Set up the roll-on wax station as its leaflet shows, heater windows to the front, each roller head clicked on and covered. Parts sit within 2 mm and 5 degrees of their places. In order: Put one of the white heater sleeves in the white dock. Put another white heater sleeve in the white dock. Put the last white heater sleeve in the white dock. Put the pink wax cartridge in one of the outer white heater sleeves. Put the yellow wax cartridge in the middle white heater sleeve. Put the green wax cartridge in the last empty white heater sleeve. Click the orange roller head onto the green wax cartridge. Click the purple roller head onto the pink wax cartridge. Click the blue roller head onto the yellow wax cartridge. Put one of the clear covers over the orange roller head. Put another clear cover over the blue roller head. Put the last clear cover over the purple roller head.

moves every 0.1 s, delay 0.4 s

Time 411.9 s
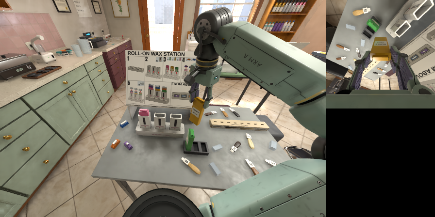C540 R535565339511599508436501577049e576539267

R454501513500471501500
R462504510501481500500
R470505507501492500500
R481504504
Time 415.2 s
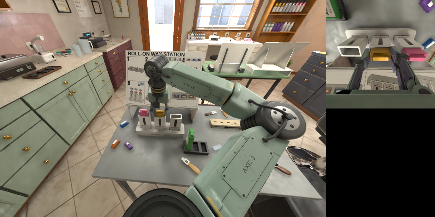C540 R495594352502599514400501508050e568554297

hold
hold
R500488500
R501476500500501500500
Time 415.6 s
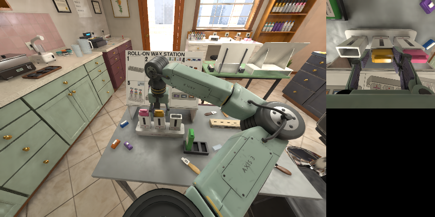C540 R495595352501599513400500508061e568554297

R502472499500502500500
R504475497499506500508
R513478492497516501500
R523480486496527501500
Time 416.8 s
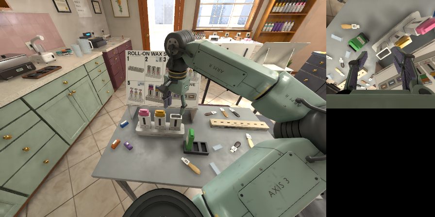C540 R513577340500600501432499573069e573543280

R518514482499525505500
R511514489499519504500
R506511494499513502500
R502507497500507501500
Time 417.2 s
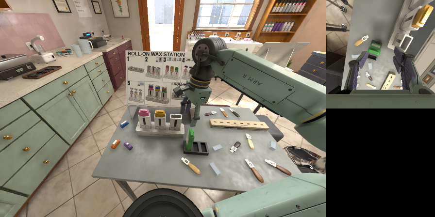C540 R527581328491600499480500598069e580543259

R500504499500503500500
hold
hold
hold
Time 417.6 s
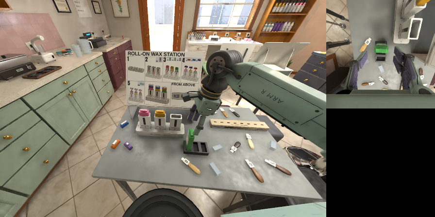C540 R532586324486599501506500600069e583546247

R500510502500501500500
R501522503
R501528502e503509498
R500527500
R500521499
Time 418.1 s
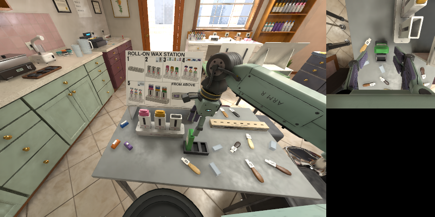C540 R532586323486599501508500600069e583546246

R500515500
R499508500
R499503500
hold
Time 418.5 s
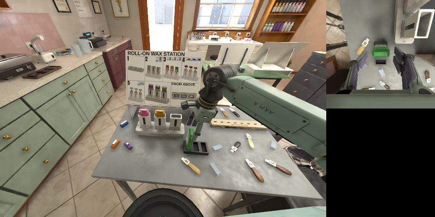C540 R532597324486599501509501600069e584550246

R500500500500500500460
R500500500500500500460
R500500500500500500460
R500500500500500500460
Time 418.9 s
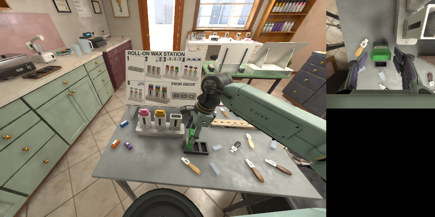C540 R532601324486599501509500600069e585552246

R500500500500500500460
R500500500500500500490
R500500500500500500490
R500500500500500500490
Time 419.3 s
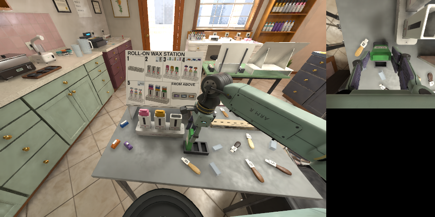C540 R532601324486599501509500600053e585552246

R501498500
R501487500
R501475500
R500472500
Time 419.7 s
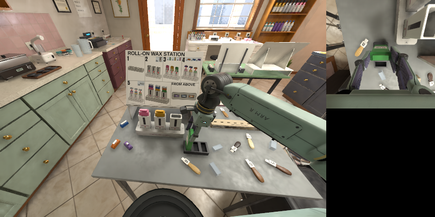C540 R532601324486599501509500600049e585552246

R500475500
R500486501
hold
R500500500
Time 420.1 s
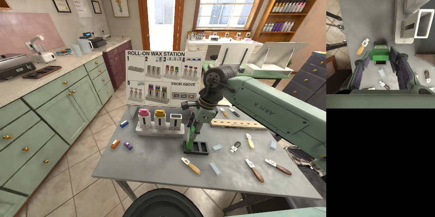C540 R532594324486599501509500600049e584550246

hold
hold
hold
R500492500500506500500
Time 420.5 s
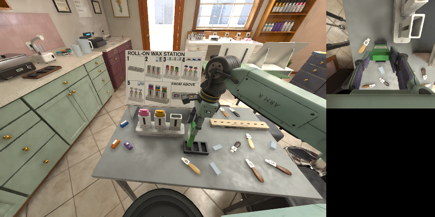C540 R532589324486599501509500600049e583547246

R500483501500512500500
R499474503500520500500e497491500
R497468505500528500500e498494506
R495466509500533500500e498496514
R492466514500535500500e497497522
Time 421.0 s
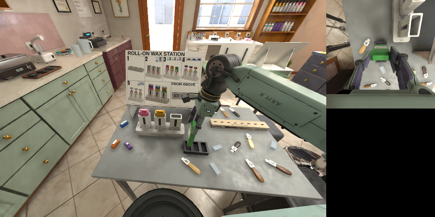C540 R532587324486599502515500599049e583546246

R489468520500535500500e496497530
R487472525500535500500e493496537
R484476527500535500500e490493539
R483481527501535500500e486488533
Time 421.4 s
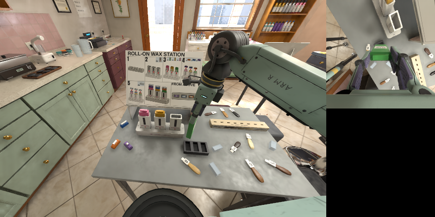C540 R530573327489599507555500584049e581543248

R482487526501533499500e484488531
R481493526501531500500e483489529
R484501523500527500500e485488521
R489506517501521500500
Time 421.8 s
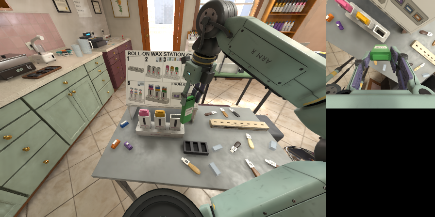C540 R524562338494599512589501545049e578541264

R493506509501513500500
R497504503501507500500
R499503501500504500500
R500502500
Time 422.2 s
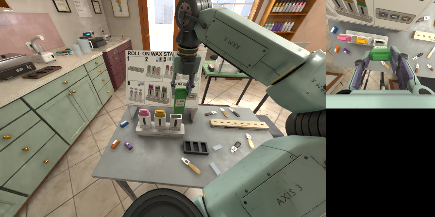C540 R517560348500599513600500502049e571535276

R500501500
hold
hold
hold
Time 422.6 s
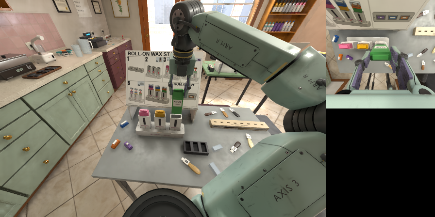C540 R516562350502599514600500492049e569533277

hold
R500509499
R500517499500501501500
R500519500
R500518500500500500500
R500522500
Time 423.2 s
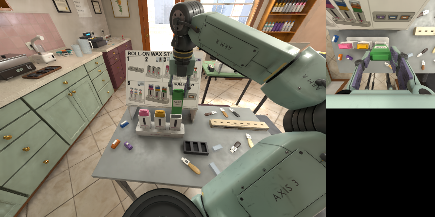C540 R516562350502599514600500492049e569533277

R500528500
R501535499
R501539499
R501535499
